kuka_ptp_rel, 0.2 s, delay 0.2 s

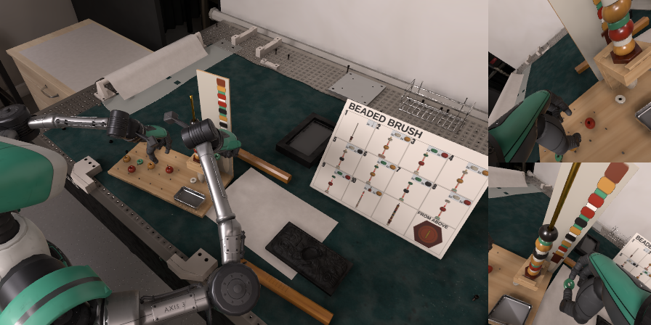R joints 94 35 -57 101 -119 88 -129, 593 -70 991, -1 14 -99, 99 14 1, 8, tips 18 30 107, 18 62 108, 7 44 67, -10 41 60, -22 41 55. L joints 94 52 -75 117 52 -86 70, 555 154 887, 0 0 -100, -99 -13 0, 23, tips 15 -21 124, 15 -73 125, 6 -44 75, -10 -41 66, -22 -39 60. Torso joints 155. Base. Camera 116 -598 1706, 52 47 -72, 66 -75 -1

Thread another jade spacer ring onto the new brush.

R: PTP_REL {A1 5.89, A2 -3.99, A3 1.52, A4 -5.10, A5 0.06, A6 5.96, A7 2.40}
R: GRIP(4.8)
L: PTP_REL {A1 0.30, A2 0.00, A3 0.21, A4 0.09, A5 0.23, A6 -0.27, A7 -0.06}
L: GRIP(23.0)
SET_torso({t1 -1.9})
